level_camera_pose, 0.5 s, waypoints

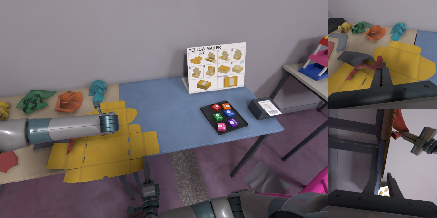R -87 730 344, -18 0 98, 0 -100 -1, 34. L -341 639 501, -52 67 53, 72 2 69, 3. Base. Camera 1513, 0 73 69, 100 0 0
R478682336482500598500400499034 L415660375448567553572502569003 B500500500

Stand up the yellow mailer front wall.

R472682335482500598500400500000 L415660375448567553572502569000
